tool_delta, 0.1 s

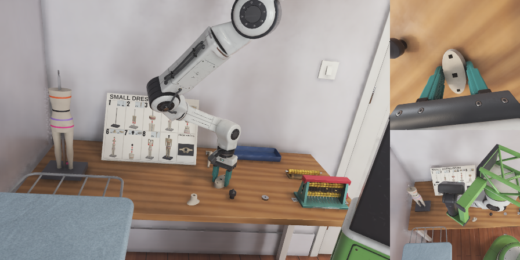R 177 668 1091, 0 100 0, -87 0 50, 44. Base. Camera 683, 4 38 92, 99 -10 0

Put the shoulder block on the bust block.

R500500498500500500490
